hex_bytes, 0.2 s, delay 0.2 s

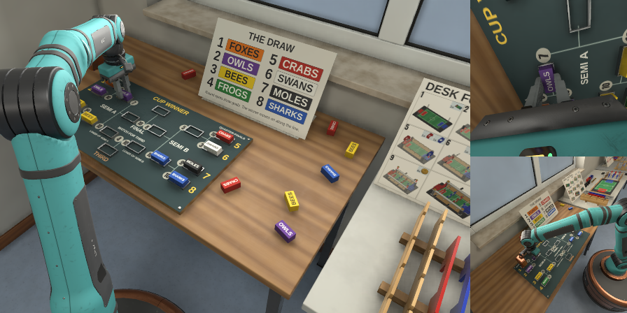R -379 716 1014, 0 100 0, -58 0 -82, 23. Camera 1556, 0 71 70, 100 0 0

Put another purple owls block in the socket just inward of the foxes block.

8008028008177F98006E0
